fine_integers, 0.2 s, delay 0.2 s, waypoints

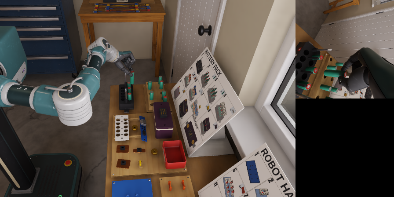R 550 137 155, 56 -12 -82, 20 98 0, 4, tips 15 34 124, 17 61 125, 7 45 62, -10 42 56, -22 42 51. Camera 563 -749 758, 6 75 -65, 100 -6 2
55027,13650,15539,2588,25174,-824,400,1536,3365,12380,1699,6053,12515,666,4477,6244,-970,4245,5600,-2162,4170,5108

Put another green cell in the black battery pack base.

50760,13254,14475,-350,25317,182,0,1836,4865,11880,1795,4710,12013,664,4427,6315,-1070,4345,5600,-2132,4169,5112
